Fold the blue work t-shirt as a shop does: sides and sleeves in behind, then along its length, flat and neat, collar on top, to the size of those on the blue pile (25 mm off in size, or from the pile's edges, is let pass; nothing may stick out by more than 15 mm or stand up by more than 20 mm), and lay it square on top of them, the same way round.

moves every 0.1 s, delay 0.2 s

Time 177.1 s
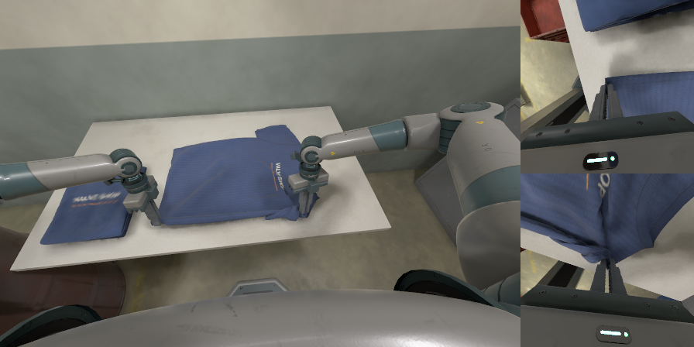C556 R542677324504595468594507532008e613576328 L405677312505595468491532594005e349574279 E495555

hold
hold
R501500499
hold
hold
R501500499 L501499499
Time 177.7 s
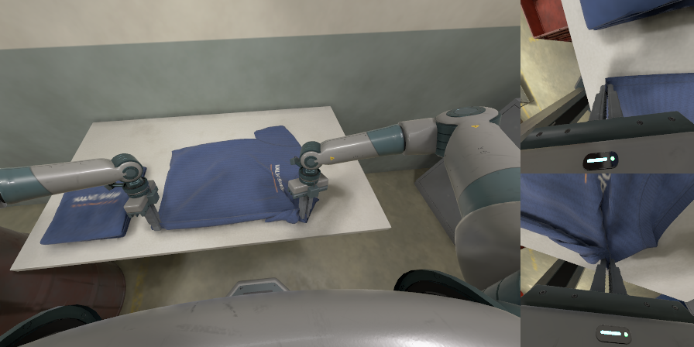C556 R542679321504594466594507532008e613577327 L405679309505594466491534594005e349575279 E495555

R501501500 L502499500
hold
hold
R501500499
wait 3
R504505497504500500512 L501504495504500501514
R508510495507500500533 L501509491507500501536
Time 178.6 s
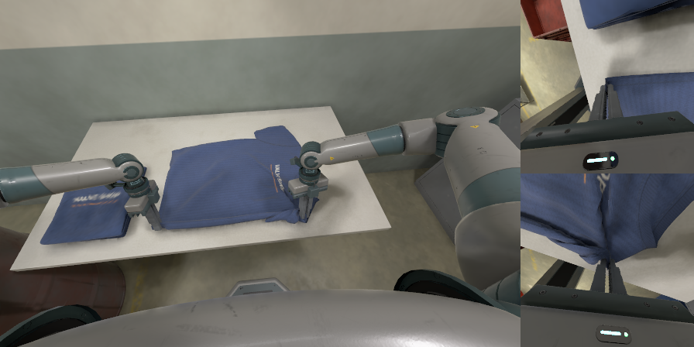C556 R542679321504594466594507532008e613578327 L405679309505594466491534594005e349575279 E495555

R513511495509500501500 L502509486509500501500
R515507496509500501518 L504506483508500501520
R516500498508500501500 L504500483507500501500
R514493500507500501503 L503493485507500501500
R512482502506503500500 L501482490506500501500
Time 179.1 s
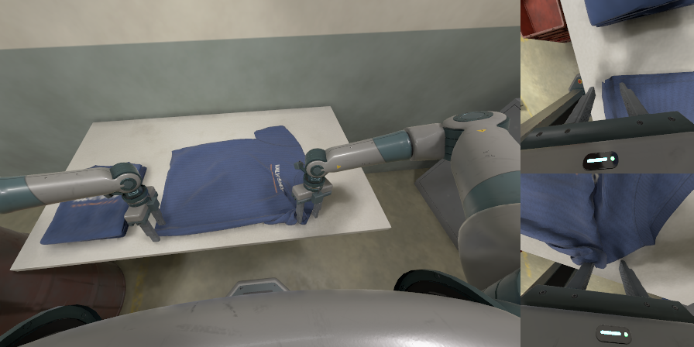C556 R546683320504597475594505533059e617578325 L406682306503597475490526596059e347576275 E495555

R510470503506508500500 L499470495506500501500
R510458506507514499500 L498458501506499501500
R512450510507518498500 L496450506506498501503
R515446514507520497500e522467489 L496446510506497501500e490473489
R517446517506521497500e521466489 L495445514506497501500
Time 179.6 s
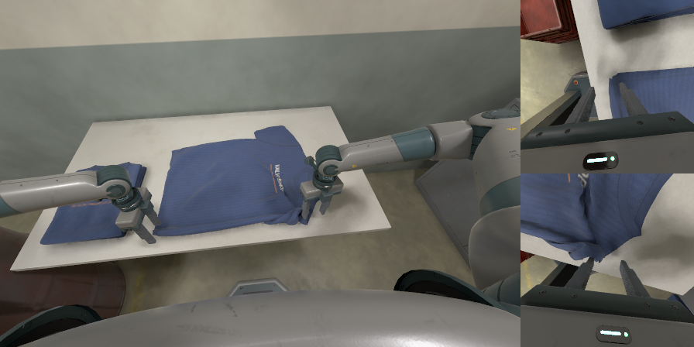C556 R550673322502599483597502524062e624573321 L406673303502599483490517598059e343572269 E495555

R516451517505521498500 L496451515505498501500
R514460515504519498500 L498460512504499501500
R509474510503514499500 L499474508
R505486505
L500494501
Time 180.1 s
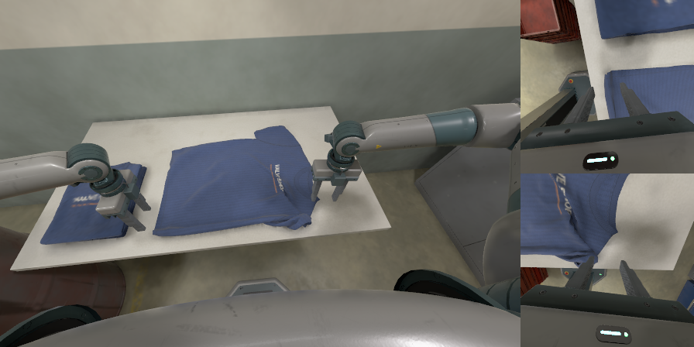C556 R555654328501600491600498497062e633562316 L404654309501600491487510599062e339563264 E495555

hold
hold
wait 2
B503500500
B513500500
B526500500
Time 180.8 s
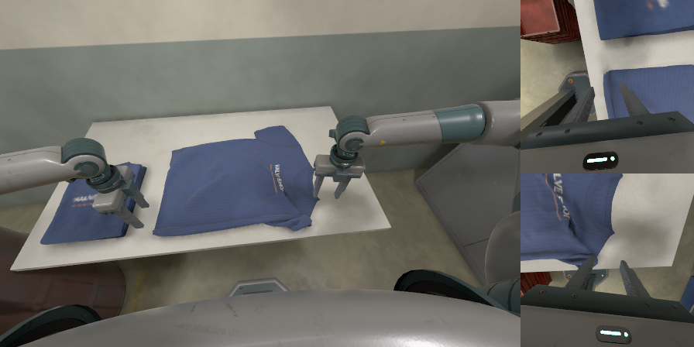C556 R556652329502600492600498492062e634560315 L404652309501600491487509599062e339561264 E495555

B538500500
B544500501
B546500501
B542500500
B533500500
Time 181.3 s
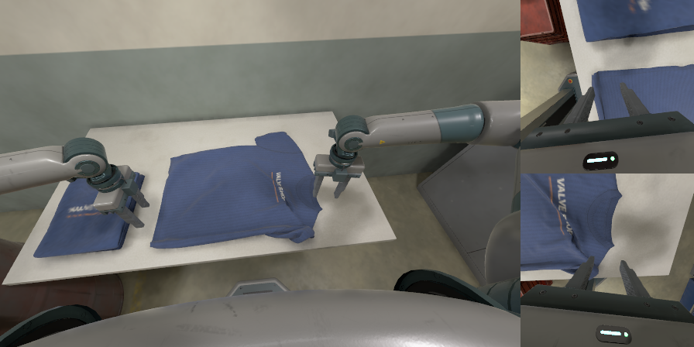C556 R556652330502600492600498492062e634560316 L404652310501600491487509599062e339561265 E495555

B520500500
hold
hold
hold
hold
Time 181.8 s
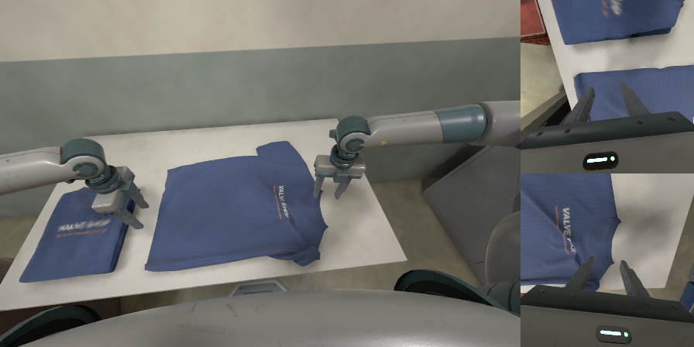C556 R556652328502600491600498492062e634560313 L404652308501600491487509599062e339561262 E495555

hold
hold
hold
hold
hold
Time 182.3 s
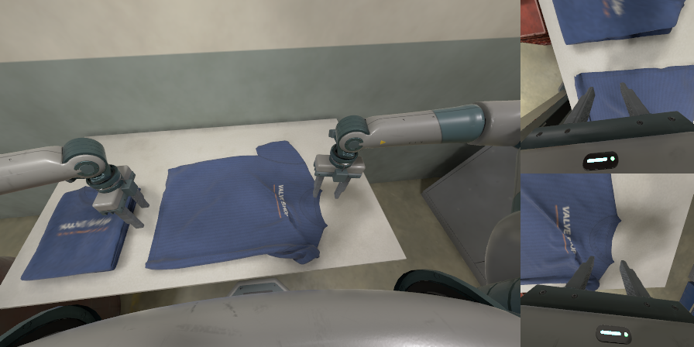C556 R556652329502600491600498492062e634560315 L404652309501600491487509599062e339561264 E495555

hold
hold
hold
R500499503500503500500 L500499504
R500498507501507500500 L500498508
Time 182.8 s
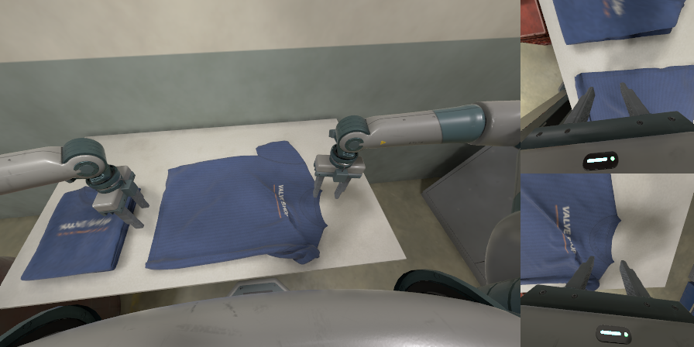C556 R556652329502600492600498492062e634560315 L404652309501600491487509599062e339561264 E495555

R500497511501511500500 L500497513501500500500
R500497515501514500500 L500497516
R499497517501516499500 L499497519502501500500
R499497519501517499500 L499497522
R499497520501519499500 L499497524
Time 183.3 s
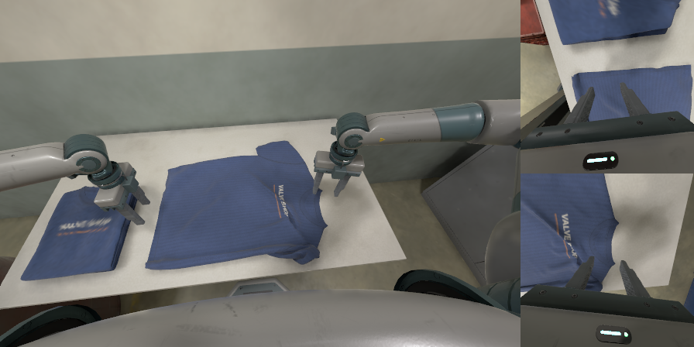C556 R556652332501600492599498483062e634560315 L404651313501600491487509599062e340561266 E495555

R499497522502520500500 L499498525502501500497
R500498523502521500500 L498499526502500501497
R500499524502521499500 L499499526
R499501525502522499500 L499500528502501501500
R499502526502522499500 L499501528502501500500
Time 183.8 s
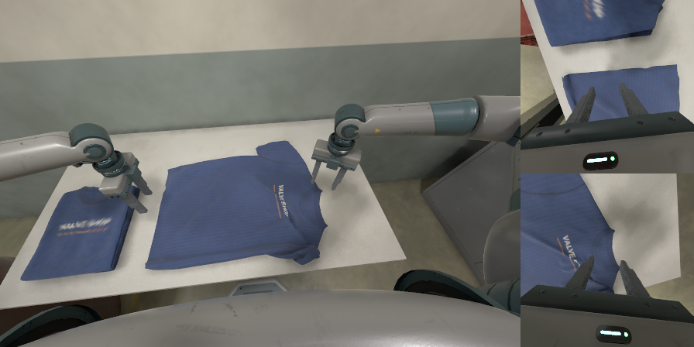C556 R556651341500600493591497458062e632560316 L403651322501600493488507599059e342561271 E495555

R499504526502523499500e491502508 L499503529502501500500
R499505525502523500497e491500508 L498505528502501500500
R500507524502523500500e491503508 L498507528e511502519
R500508523502522499500 L499508527502501500500
R500509522502522499500 L499509526503500500500
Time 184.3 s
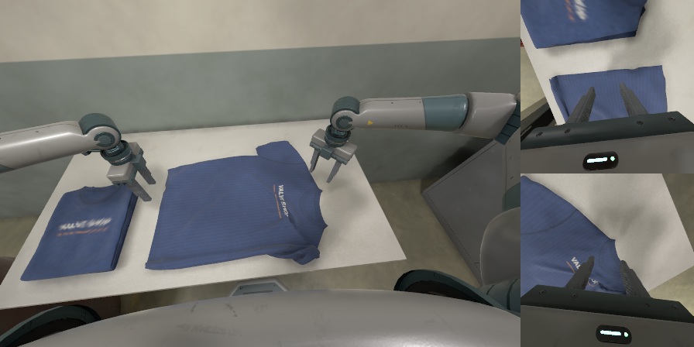C556 R555652351500600495574497433059e629561319 L402652333501600495489505599059e345562277 E495555

R499510521502521499500 L499510524
R500512519502520500500 L499512521502500501500
R500513517502519500500 L499513520502501501500
R500513514502518500500 L500513517
R500512512502517499500 L499513515502501500500
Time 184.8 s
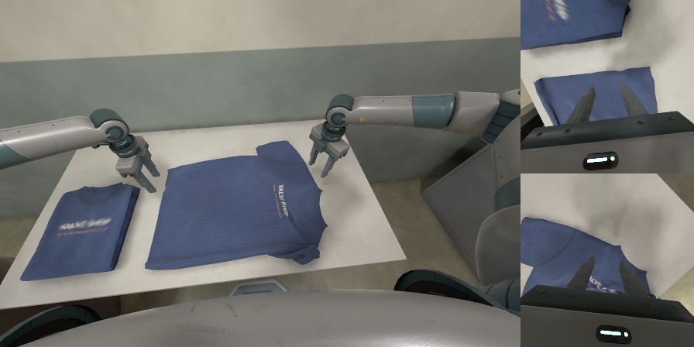C556 R555656360500600497551498414059e626563321 L402656344501600497489503599059e349564283 E495555

R500511510501515499500 L500512512
R500510508501512499500 L500511510502500500500
R500506506501508500500 L500507506
hold
R501501500
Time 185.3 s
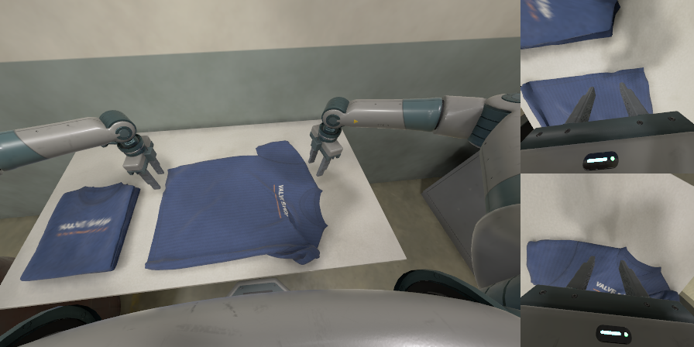C556 R555661365500600499531499405059e623566323 L401661350500600499490501600059e351567286 E495555

R501500499
hold
hold
R499514499500506500500 L499514506
R498529499500511500500 L499529512
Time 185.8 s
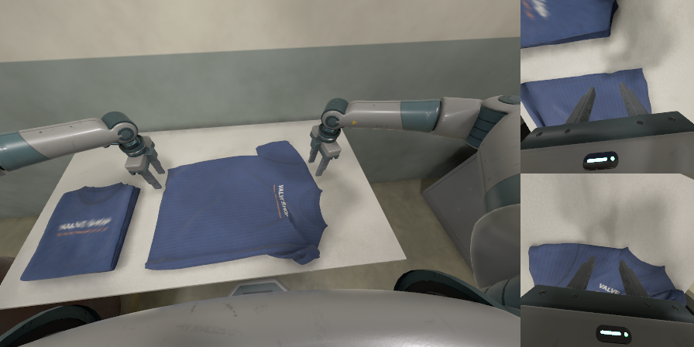C556 R555662366500600500527500404059e623567323 L401662351500600500490500599059e352567287 E495555

R497540499500516500500 L498540516e517520517
R497541500500517500500 L498541518e519519519
R496537500501518500500 L498537517
R497533499501517500500 L498533515
R498527499501513500500 L499527510
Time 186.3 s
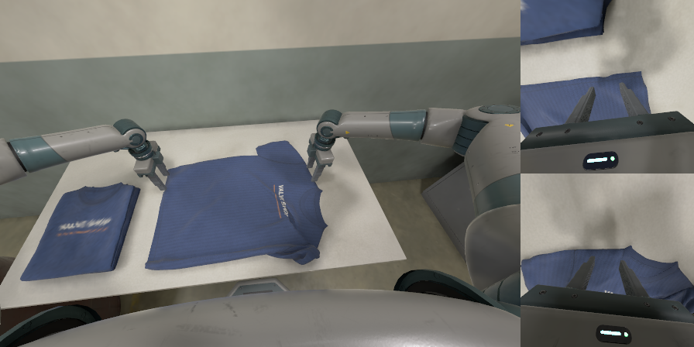C556 R554674366500600499511499401059e621573323 L401674356500600499490501599059e356572291 E495555

R499523499 L499523505
R500517499 L500517501
R500512499 L500512500
R501507499
R500503498500500500490 L500503499500500500490
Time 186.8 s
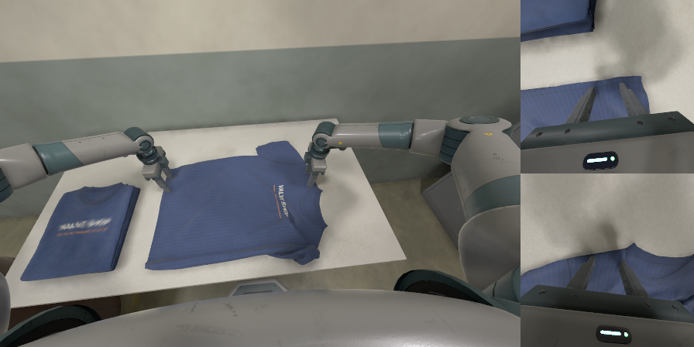C556 R553684366500600500498500400059e618580323 L400684359500600500490500599059e360578294 E495555

R500501498500500500490 L500502497500500500490
R500501497500500500497 L500502496500500500492
R500501496 L501501495
R500501495500500500496e499499501 L501501495500500500497
R500501494e499499501 L501501494
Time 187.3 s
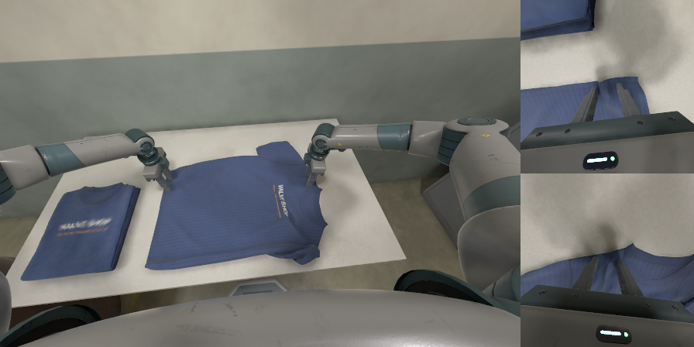C556 R553685366500600500497500400046e617581324 L400685360500600500490500599045e360579295 E495555

R501501494500500500494 L500502494500500500493
R501501493 L500501494
R501501494500500500496 L500501494500500500497
R501501494 L500501493
R500501494499500500494 L500502494499500501493
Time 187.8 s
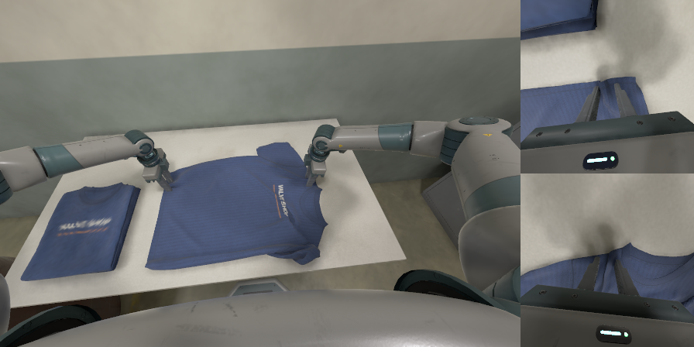C556 R553685365500600500497500400032e618580323 L400685358500600500490500599033e360579294 E495555

R500501494 L500502493
R500501494500499500496 L500501494499500500497
R500501494 L500501493500500500500
R501501494500500500494 L500501494500500500493
R501501494 L500501493
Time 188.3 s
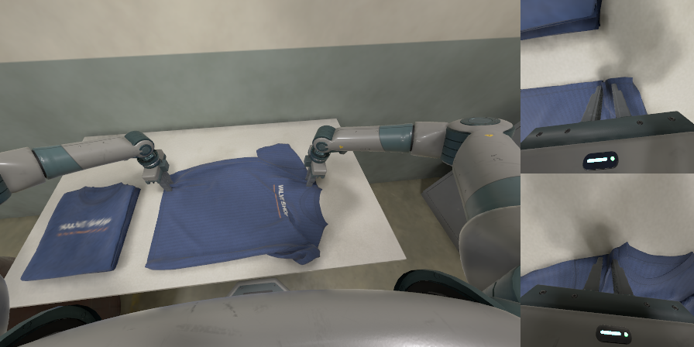C556 R553685363500600500498500400022e618580323 L401685357500600500490500599023e359579293 E495555

R501501494499500500495 L500502494500500500496
R500501494 L500502493
R500501494500500500497 L500501494499500500497
R500501494 L500501494
R500501494500500500495 L500502494499500500495
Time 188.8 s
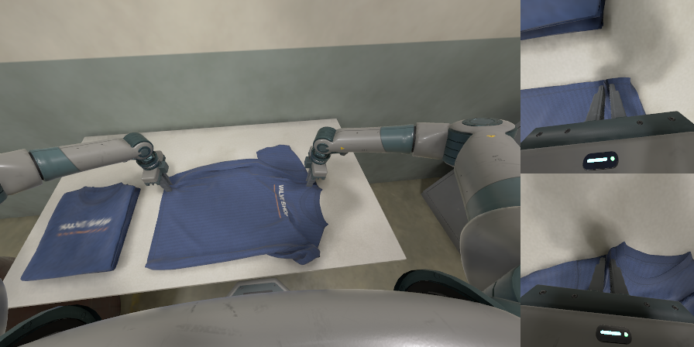C556 R553685362500600500497500400008e619580322 L401685355500600500490500599009e358579292 E495555

R500501494 L500501494
hold
L500501495
hold
R501501497
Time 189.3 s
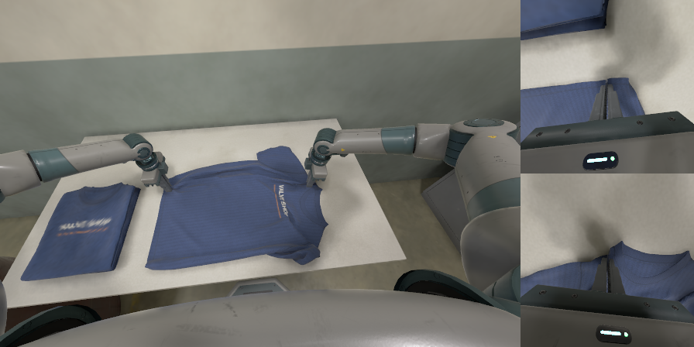C556 R553685360499600500497500400004e620580322 L401685354500600500490500599004e358579291 E495555

hold
hold
R502493491499497499500 L501494490
R504485485498495499500 L502486482498500500500
R505478480497493499500 L502478476497500500500
R506473478497493500500 L503473473497500500500
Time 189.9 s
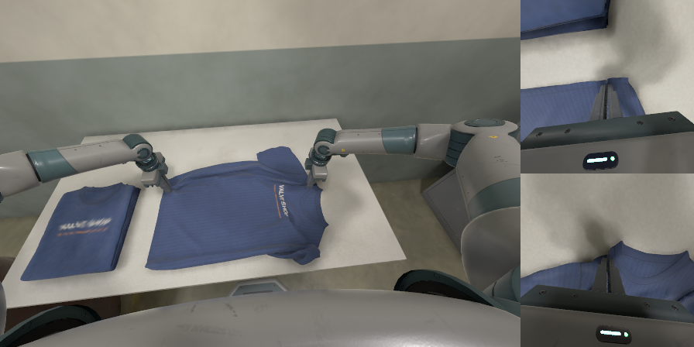C556 R553685359500600500499500400004e620580321 L401685352500600500490501599004e357579290 E495555

R506472477496493500500 L503471472496500500500
R507471477496493500500 L503471472496500500500
R506470476495495500500 L503470472495500499500e490484491
R506468476495497499500 L503468471495500499500e490482491
R506467475495498499500 L504467470494500499500
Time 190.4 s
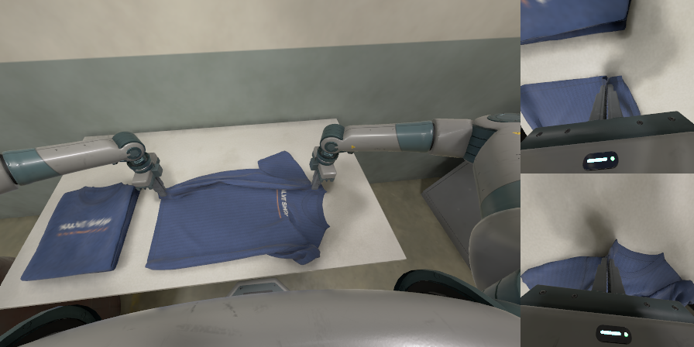C556 R555674351500600496508496400004e625575319 L402675342500600496490504599004e352574286 E495555

R506466474495499499500e510481496 L503466469494500499500
R506465473494499499500 L503465469494500499500
R506465473494500499500 L503464469494500499500
R506465473494500499500 L503464468494500499500
R506464474494500499500 L503464468494500499500
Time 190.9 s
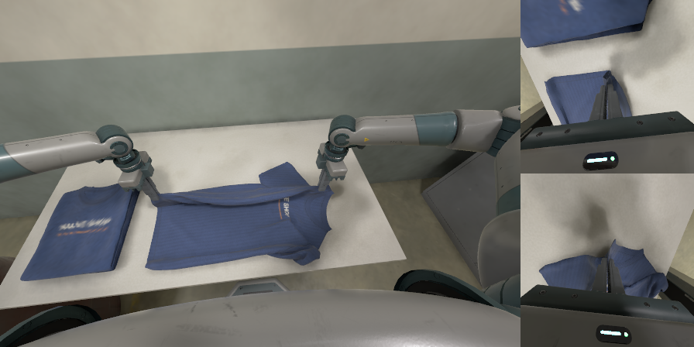C556 R558661341501599489510489401004e630568317 L403662331502599489490511599004e347567280 E495555

R506464474494500499500 L503464468494501500500
R506464474494500499500 L503464469494500500500
R506464474494500500500 L503464468494500500500
R506464474494500499500 L503464469494500499500
R507464473494500499500e507482494 L503464469494500499500
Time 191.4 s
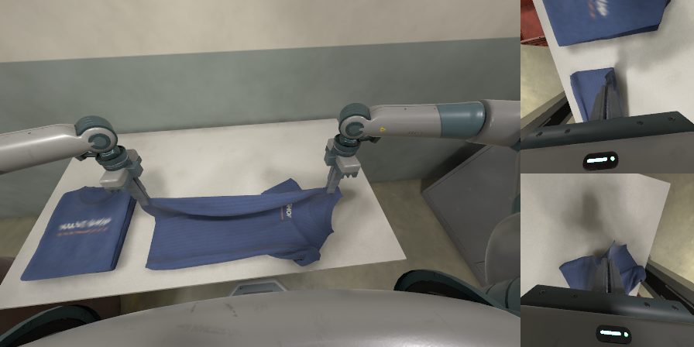C556 R560648331503598482509482402004e635562314 L404648319502598482490518598004e344561274 E495555

R506464473494500499500 L503464469494500499500
R506464473494500499500 L503464468494500499500
R506464474494500499500 L503464468494500499500e495486489
R506463474494500499500 L504462470494500499500e496485491
R506461475494500499500 L503461471493500499500e496484493
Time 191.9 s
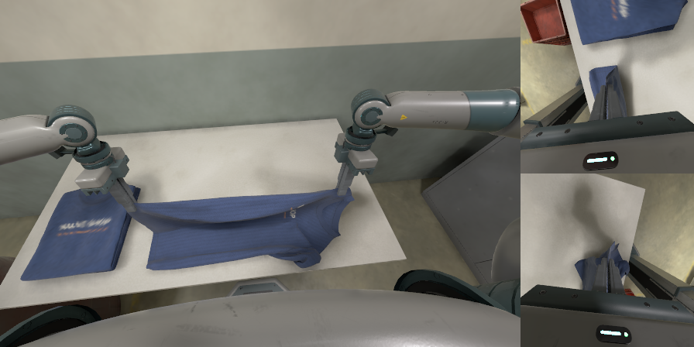C556 R562634321503597475509475404004e639555310 L405634307503597475490525596004e340556269 E495555

R505460475494499499500 L503459473493500499500
R505458477494499499500 L503458474494500499500
R504456478494500499500 L503456476494501500500
R504454478493500499500e503481496 L502455477494501500500
R504454478493500499500e502478496 L502454478493500500500
